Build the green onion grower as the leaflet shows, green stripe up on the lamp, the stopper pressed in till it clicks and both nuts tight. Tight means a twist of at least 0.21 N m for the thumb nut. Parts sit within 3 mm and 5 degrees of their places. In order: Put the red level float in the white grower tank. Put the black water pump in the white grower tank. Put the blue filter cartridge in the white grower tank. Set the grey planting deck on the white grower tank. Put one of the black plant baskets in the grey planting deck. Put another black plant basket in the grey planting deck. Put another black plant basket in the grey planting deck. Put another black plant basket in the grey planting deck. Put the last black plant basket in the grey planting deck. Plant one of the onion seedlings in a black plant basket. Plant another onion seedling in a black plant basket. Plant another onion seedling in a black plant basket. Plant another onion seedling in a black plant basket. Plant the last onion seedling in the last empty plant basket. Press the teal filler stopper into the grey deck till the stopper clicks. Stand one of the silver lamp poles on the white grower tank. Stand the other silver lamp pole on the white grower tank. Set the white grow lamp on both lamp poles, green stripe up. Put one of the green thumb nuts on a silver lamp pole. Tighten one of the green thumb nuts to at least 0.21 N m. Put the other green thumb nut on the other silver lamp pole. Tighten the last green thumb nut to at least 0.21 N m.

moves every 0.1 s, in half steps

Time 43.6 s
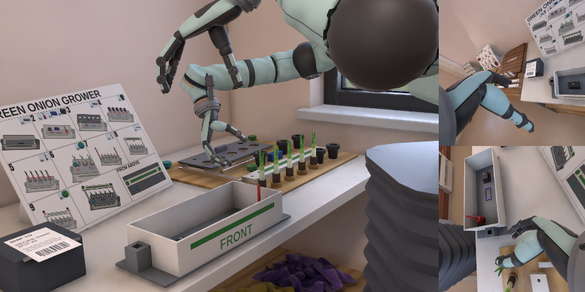C514 R504572535578550461438572468052t513507605i520571605m506571606e555526574 L490519425500600500600500502080t513510603i518411604m503410605e533502358

R539506588479494527500e573514537
R538506586482494530500
R537506584486494532500
R536504582490492533500
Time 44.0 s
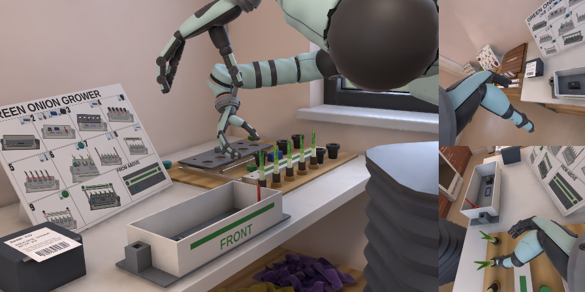C514 R512574555566562457425550457052t513507605i521571605m506571606e571528582 L491518425500600500600500502080t513510603i518411604m503410605e532502359

R537504578496492535500
R536504576500490535500
R535506574504490533500
R533506571506490534500e547512503
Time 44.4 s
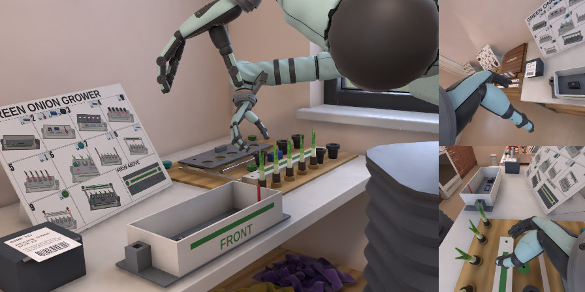C514 R519576572549578462417528452052t513507605i521571605m506571606e585528586 L491518425500600500600500502080t513510603i518411604m503410605e533502359

R534506568508488534500
R534506566510486533500
R532504562514486531500
R531502561516484530500
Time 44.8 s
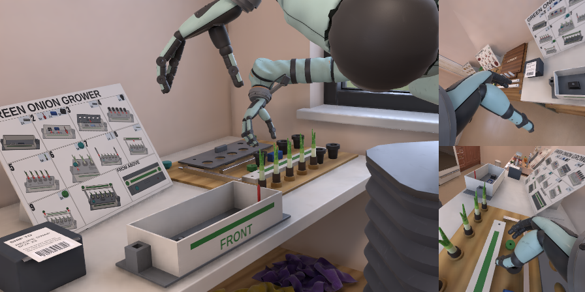C514 R526578588531591473417512445052t513507605i521571605m506571606e595530585 L491519425500600500600500502080t513510603i518411604m503410605e533502359

R531502556515484528500
R530506552517484528500
R529508551518482527500
R526512548520482526500
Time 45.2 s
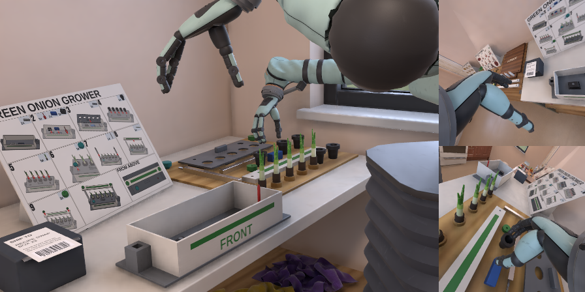C514 R532581600513598488424502435052t513507605i521571605m506571606e602533584 L491518425500600500600500502080t513510603i518411604m503410605e533502359

R523516542519484522500
R519518533515486520500
R513516518513490514500
R507514506508494508500
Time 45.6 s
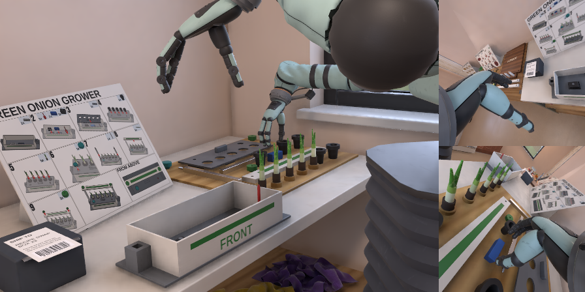C514 R535585607500600499430499429052t513507605i521571605m506571606e604537582 L491518425500600500600500502080t513510603i518411604m503410605e533502359

hold
hold
R501496497502500499500
hold
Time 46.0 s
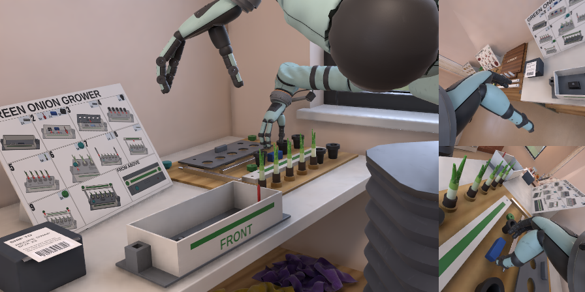C514 R535586607500600500431500428052t513507605i521571605m506571606e604537581 L490519425500600500600500502080t513510603i518411604m503410605e533502359

R504502498
R504518498501498502500
R505532498501496502500
R505532496
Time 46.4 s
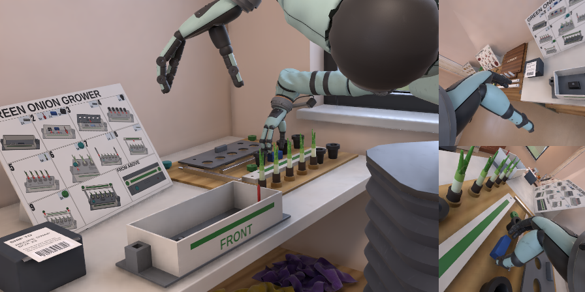C514 R535592607499600500432499427052t513507605i521571605m506571606e603539580 L491518425500600500600500502080t513510603i518411604m503410605e533502359

R501524497
R501510497502500499500
hold
hold
